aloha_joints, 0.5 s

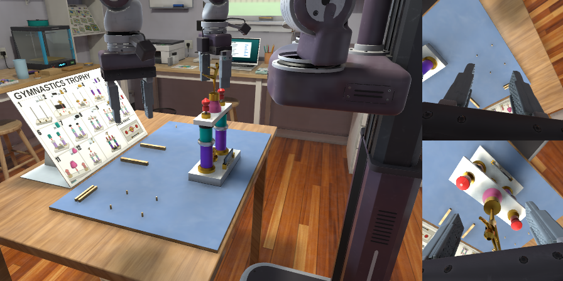R joints -36 8 33 112 0 27 -14, 310 -8 285, 0 0 -100, -76 65 0, 94. L joints 18 15 31 106 0 28 -63, 381 293 275, 0 0 -100, 71 70 0, 53. Torso joints 807. Base. Camera 41 790 471, 30 -86 -40, -94 -33 0
[0.311, 0.254, 0.535, 1.856, -0.002, 0.496, -1.099, 0.56, -0.625, 0.139, 0.577, 1.949, 0.001, 0.474, -0.244, 1.00, 0.807, 0.000, 0.000, 0.000]

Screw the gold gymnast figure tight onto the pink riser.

[0.311, 0.254, 0.535, 1.857, -0.002, 0.496, -1.099, 0.56, -0.623, 0.143, 0.576, 1.946, 0.001, 0.478, -0.245, 0.53, 0.807, 0.000, 0.000, 0.000]
